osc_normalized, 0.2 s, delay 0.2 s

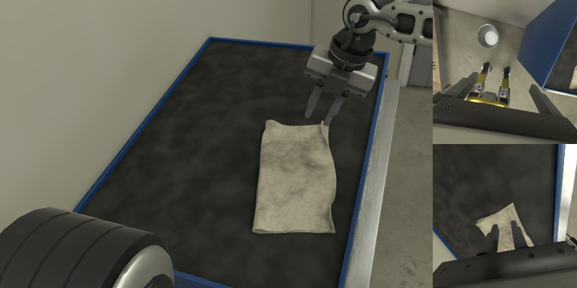R 350 -626 50, 30 8 -95, -95 1 -30, 26. L 338 -49 200, 0 0 -100, 0 -100 0, 110. Camera 240 2 557, 35 -66 -66, -92 -37 -12

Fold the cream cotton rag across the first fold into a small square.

[0.026, -0.006, 0.031, 0.059, 0.106, -0.346, 0.47, 0.000, 0.000, 0.000, 0.000, 0.000, 0.000, -1.00]
